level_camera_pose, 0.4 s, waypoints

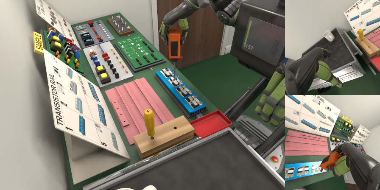R 80 397 715, -1 100 -1, -99 -1 15, 36, tips 16 21 124, 22 71 126, 4 71 126, -12 67 121, -27 67 109. L 244 307 293, 0 100 0, 87 0 49, 96, tips 15 12 123, 21 -106 124, 4 -106 125, -13 -107 122, -28 -104 102. Base. Camera 1431, -7 68 73, 100 10 0
R520599429499600499401499515036t500500500i500500500m500500500r500500500l500500500 L561577323500600500587500549096t500500500i500500500m500500500r500500500l500500500 B500500500

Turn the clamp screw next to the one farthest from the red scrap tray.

R520600429498600497401499515020t500541484i499478493m500488496r501493498
